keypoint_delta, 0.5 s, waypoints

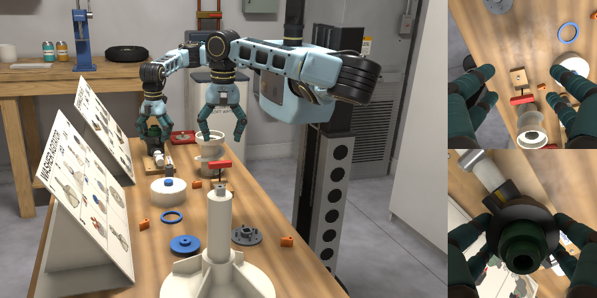R -232 481 1336, 0 100 -1, 95 0 -31, 63, tips 19 -39 131, 19 41 131, -19 39 131, -19 -39 131. L 2 339 966, 0 100 1, -100 0 -2, 59, tips 19 38 131, 19 -38 131, -19 -38 131, -19 38 131. Base. Camera 568, 1 37 93, 100 -2 0

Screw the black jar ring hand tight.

R502499501517501502483501498t499532491i501451482m501452482r501548482 L501500501495499499504499499t500500500i500500500m500500500r500500500 B500500500
